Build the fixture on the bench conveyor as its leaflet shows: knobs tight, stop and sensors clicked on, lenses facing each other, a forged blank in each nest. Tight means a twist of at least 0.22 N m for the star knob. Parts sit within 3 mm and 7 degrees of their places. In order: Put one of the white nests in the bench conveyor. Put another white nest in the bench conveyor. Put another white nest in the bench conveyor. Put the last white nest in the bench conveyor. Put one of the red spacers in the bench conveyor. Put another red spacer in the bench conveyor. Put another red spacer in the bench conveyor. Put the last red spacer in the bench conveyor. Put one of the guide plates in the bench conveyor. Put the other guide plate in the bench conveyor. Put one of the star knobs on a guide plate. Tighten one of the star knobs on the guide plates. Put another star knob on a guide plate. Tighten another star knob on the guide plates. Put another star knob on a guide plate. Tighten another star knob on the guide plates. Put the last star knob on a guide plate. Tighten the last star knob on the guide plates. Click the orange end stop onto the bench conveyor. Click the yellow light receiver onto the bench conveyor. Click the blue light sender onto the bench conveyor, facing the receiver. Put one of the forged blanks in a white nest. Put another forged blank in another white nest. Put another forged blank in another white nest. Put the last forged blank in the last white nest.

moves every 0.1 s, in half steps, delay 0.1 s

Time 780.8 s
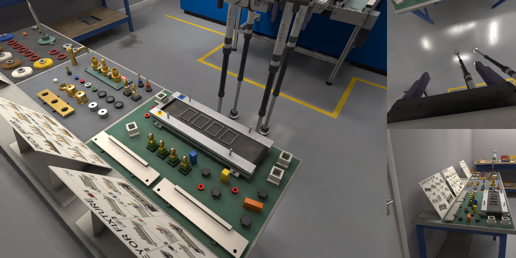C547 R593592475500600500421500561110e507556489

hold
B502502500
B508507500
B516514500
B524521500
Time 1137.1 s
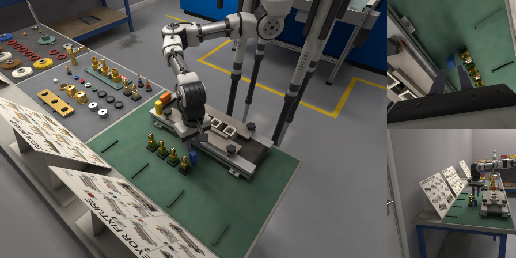C547 R502656374500600500417500445030e484599463

R500504500
R499510498
R500516497
R502520499
R502522499
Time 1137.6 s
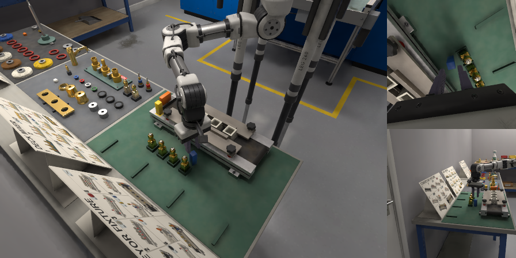C547 R502658374500600500417500445030e485600462

R500522500
R500524500
R500526500
R500526500
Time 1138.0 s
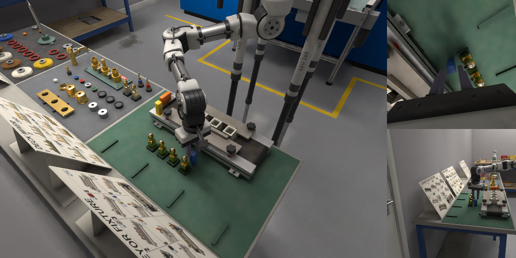C547 R502663374500600500417500445030e485603462

R500522500e500506500
R500518500e500502500
R500512500
R502506499
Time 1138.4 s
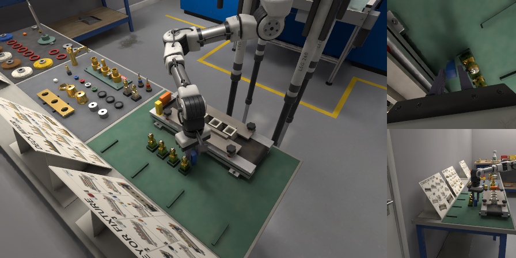C547 R502668374500600500417500445030e485605462

hold
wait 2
R500500500500500500470
hold
hold
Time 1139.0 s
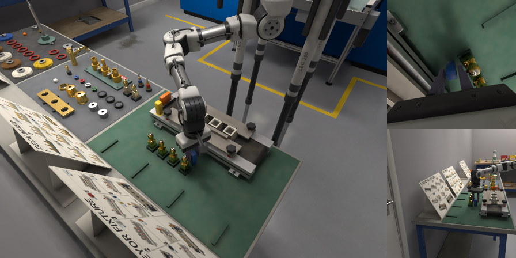C547 R503669374500600500417500445030e485605462

hold
hold
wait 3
R500488500
R498476501
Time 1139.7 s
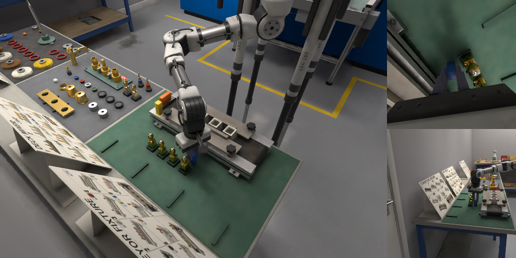C547 R503669374500600500417500445021e485605462

R498460501
R500450503
R500444500
R500442503500496500500e496466501
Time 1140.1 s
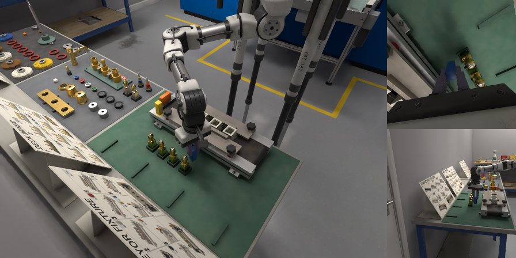C547 R502660374500600500417500445021e485601463

R497432515500486500500e494460515
R494426532500474500500e493462530
R491434544502468499500e494470542
R491450547502464499500e497476545
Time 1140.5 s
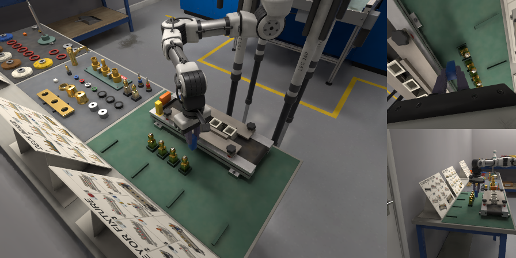C547 R502647377499600500423499437021e484594466

R492470552500464500500e497484552
R494486555500464500500
R492490556502464499500
R492492556502464499500
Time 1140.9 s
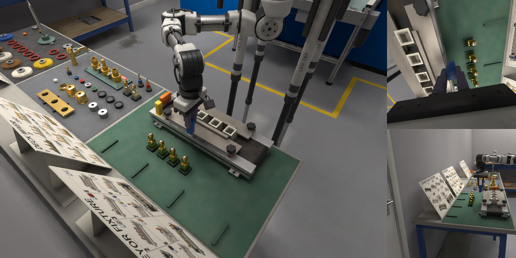C547 R500640389499600500442499418021e483591477

R491498557500464500500
R490500556500464500500
R488500554500464500500e511500557
R488498554500464500500e512496556
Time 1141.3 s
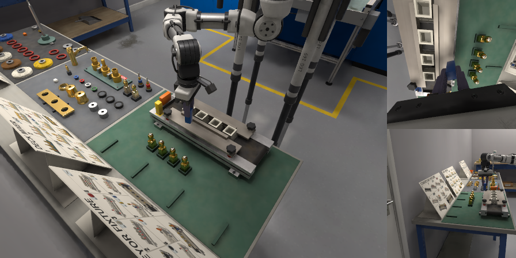C547 R498638401500600500466500406021e484592489

R488498554500464500500
R490502553502464499500
R490500553502464499500
R491504554500464500500
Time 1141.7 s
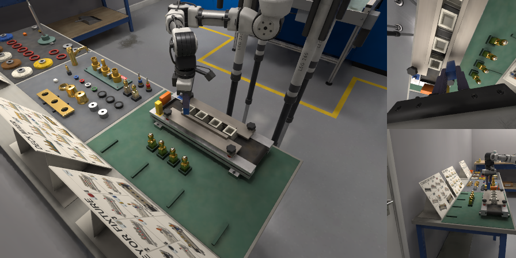C547 R496638412500600500493500400021e487593501

R491502554500464500500
R492500552500464500500e523498550
R489498551501464502500e524494552
R490498553501464502500e527480552
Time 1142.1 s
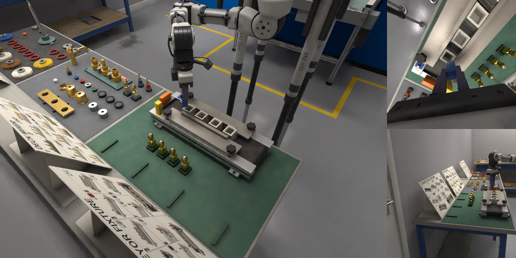C547 R494639424500600499520499402021e492594513

R490500556502466499500e531470557
R491500554502464499500e532478556
R491500554500464500500e536496553
R490500553500464500500e536504551
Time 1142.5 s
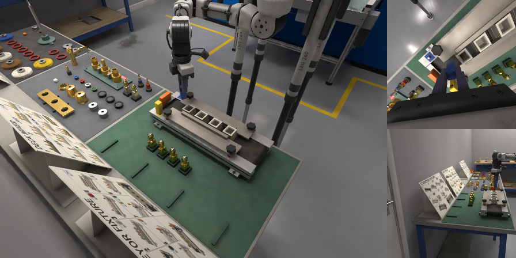C547 R492639435500600500545500411021e499590525

R493500553500464500500e537506545
R493502553500464500500e538508544
R490510556500464500500e542510546
R487520552502466499500
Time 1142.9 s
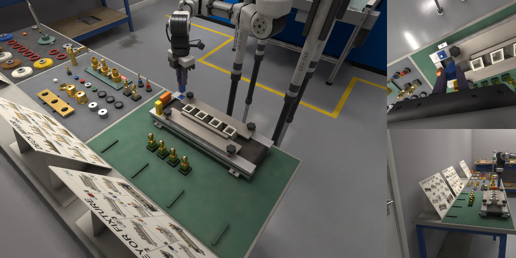C547 R490639447500600500567500426021e507591535

R490528533502478499500
R494536512
R498532501
R499522498
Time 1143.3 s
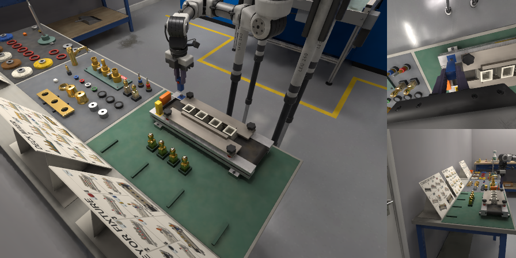C547 R488645454501600500578500438021e513595540

R499512498
hold
hold
hold
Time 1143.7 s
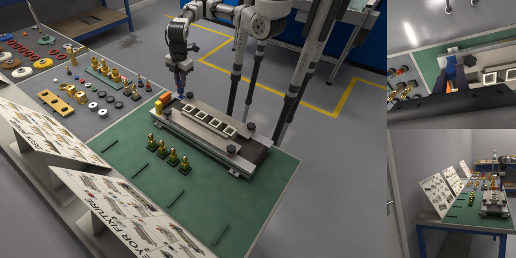C547 R488648454500600500578500438021e513597540

R501500502
R503502500
R503506500
R503506500
hold
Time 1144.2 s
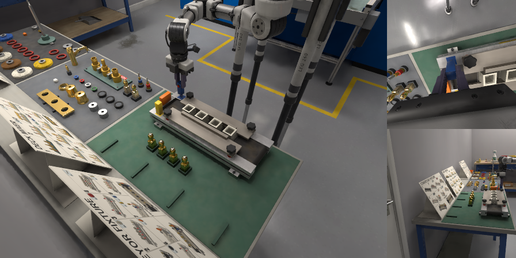C547 R488649454500600500578500438021e513597540

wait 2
R500502500
R500504500
R500508500
R500510500
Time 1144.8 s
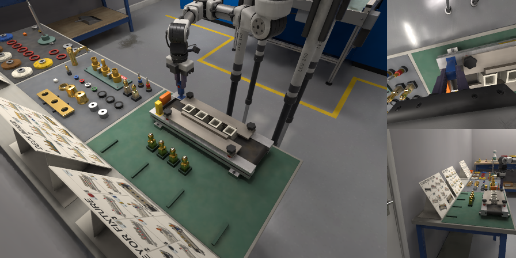C547 R488649454500600500578500438021e513598540

R498510501
R498510501
R499512498498500501500
R500512497
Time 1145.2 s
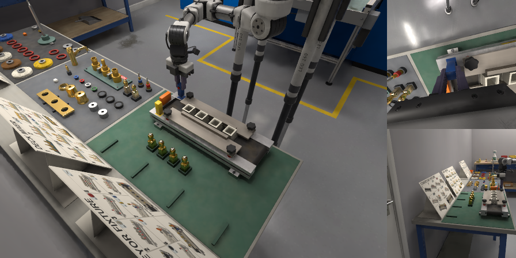C547 R488651454501600500578500438021e513599540

R499508498
R499506498
hold
hold
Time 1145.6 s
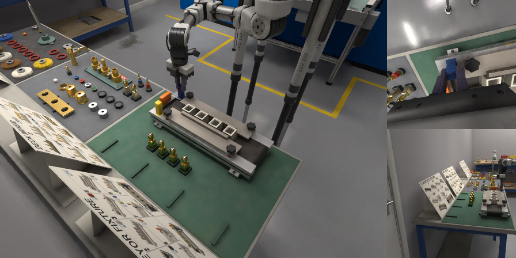C547 R488653454500600500578500438021e513600541

hold
R499502498
R499504498
R499506498
R499510498
R498512497
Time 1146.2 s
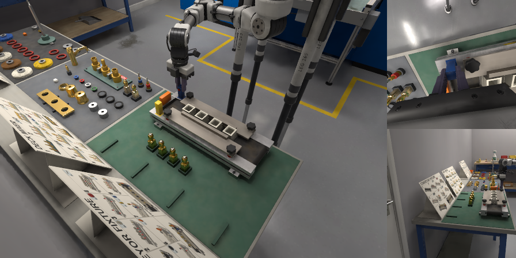C547 R489654454500600500578500438021e514600541

R498514497
R498516497
R498520497
R498522497
R498524497
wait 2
R498520497
R498516497
R499512498
R499508498
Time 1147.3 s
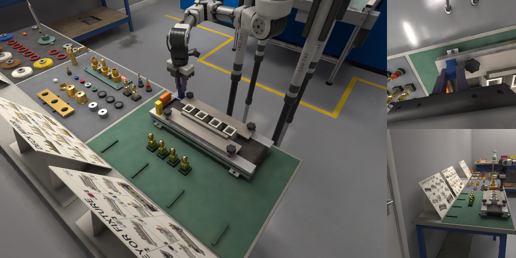C547 R489654454500600500578500438021e514600541

R499504498
R499502498
R499500498
R500498497
hold
R499496498
hold
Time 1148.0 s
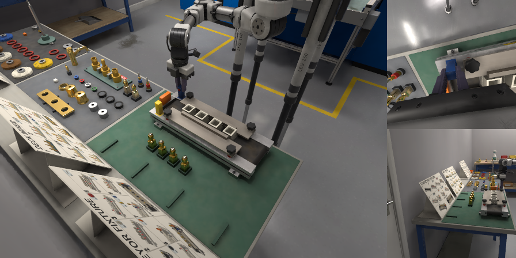C547 R489654454500600500578500438021e514600541

hold
hold
hold
R500494500
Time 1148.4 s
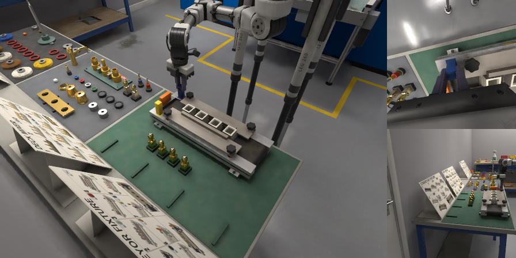C547 R488653454500600500578500438021e514600541

R500488500
R500486500
R500486500
R500486500
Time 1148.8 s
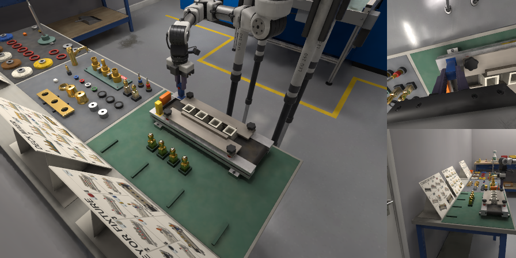C547 R488651454500600500578500438021e514599541

R500488500
R500492500
hold
hold
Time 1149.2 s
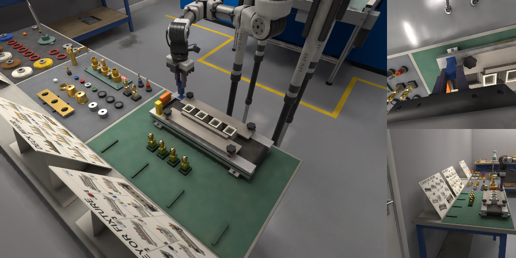C547 R488649454500600500578500438021e513598541

hold
R500502500
R500506500
R500508500
R498510501
R498510501
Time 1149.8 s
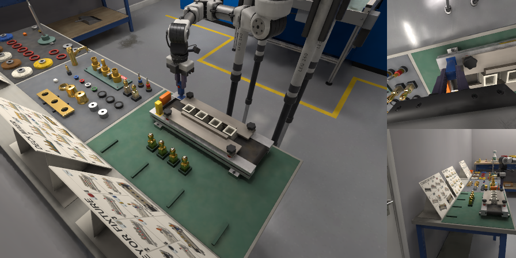C547 R488650454500600500578500438021e513599541

R500510500
R499512498
R499514498
R499510498
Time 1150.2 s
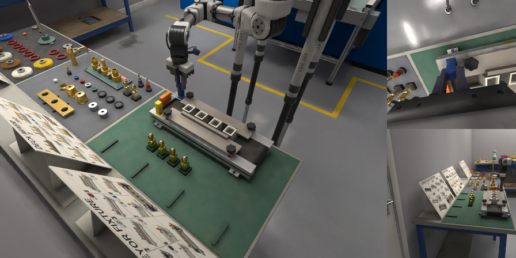C547 R488652454500600500578500438021e514600541

R499510498
R499510498
R499510498
R499514498e500498500
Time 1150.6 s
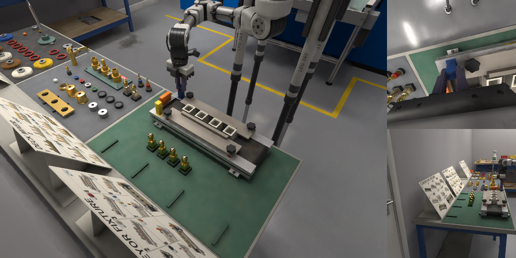C547 R488654454500600500578500438021e514601541

R497518500
R497520500
R497522500
hold
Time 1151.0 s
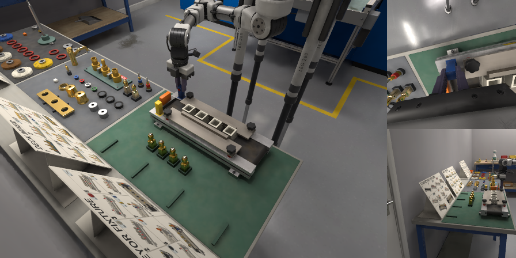C547 R489654454500600500578500438021e514600541

hold
R497518500
R497514500
R497510500
R497506500
hold
R497504500
R499502498
hold
R499500498
hold
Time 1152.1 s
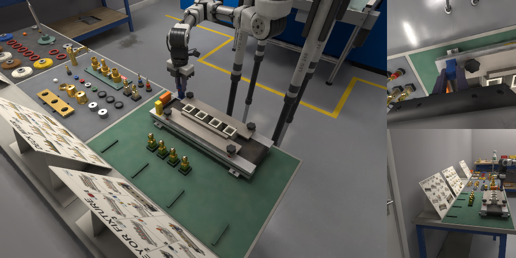C547 R489654454500600500578500438021e514600541

hold
R499498498
hold
hold
hold
R499500498500500500514
R499500498500500500511
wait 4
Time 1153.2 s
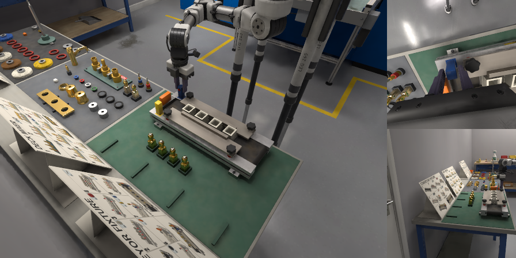C547 R488654454500600500578500438032e514600541

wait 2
R501484502
R501468502500500500504
R498462501
R500466500
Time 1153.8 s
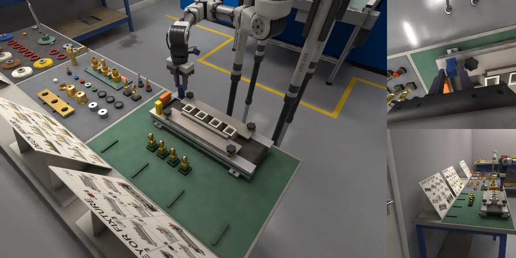C547 R488650454500600500578500438032e514598541

R500480500
R500494500500500500504
R500500500500500500497
R500500500
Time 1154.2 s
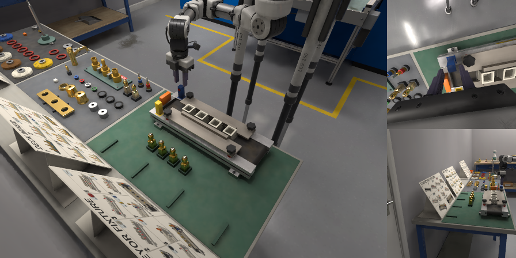C547 R488646454500600500578500438036e513596541

hold
R500500500500500500507
hold
hold
R493496480
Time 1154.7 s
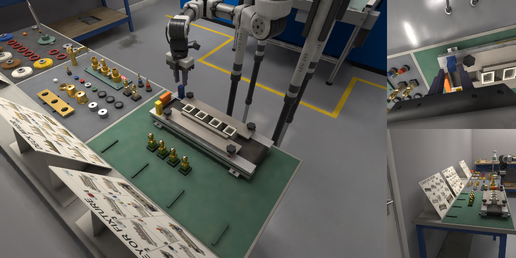C547 R489646454500600500578500438033e513596541

R486490458500500500504
R477490434
R471494419e437488427
R465500411e437490417
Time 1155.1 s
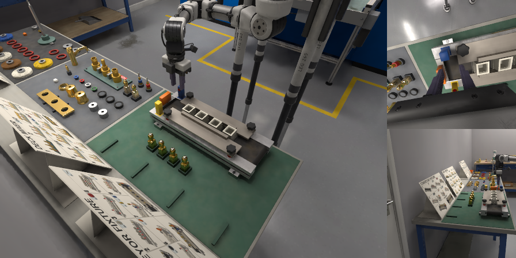C547 R485644444500600500578500438037e506595534

R464502409e443492415
R467502410e450496415
R467500410e457496417
R467500410e462496413
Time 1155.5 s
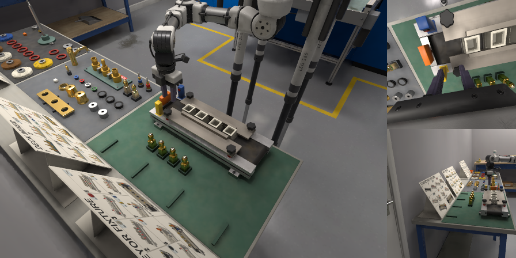C547 R477644425501600500578500438037e493593516

R468504411e467498414
R465512414e474504417
R461520416e480508417
R458530422e485508421
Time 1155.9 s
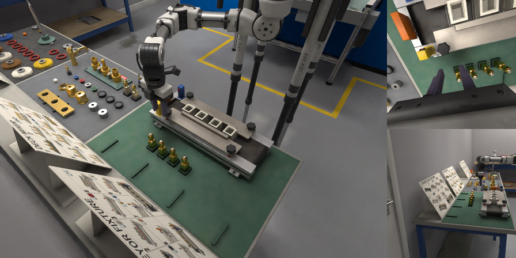C547 R470646406501600500578500438037e486593497

R458538429
R467546447
R481550472
R490546490
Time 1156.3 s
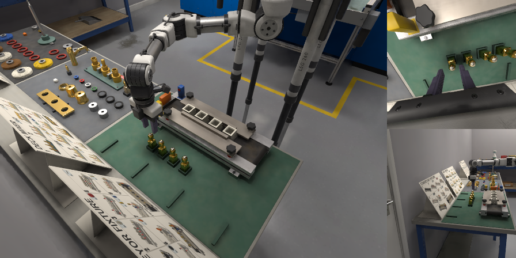C547 R462654393501600500578500438037e484596481

R496538498
R499534498
R500536500
R500536500e500512500
